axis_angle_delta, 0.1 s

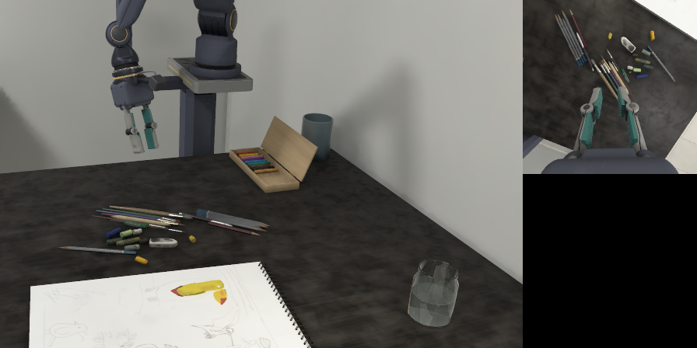R 389 -254 170, 29 16 -94, 43 -90 -2, 26. Camera 1597 -556 643, -83 40 -39, 40 91 7

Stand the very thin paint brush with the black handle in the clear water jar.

position: 2.2 0.6 -3.3; rotation: 0.16 -0.29 0.94 9.5; gripper: 1.2
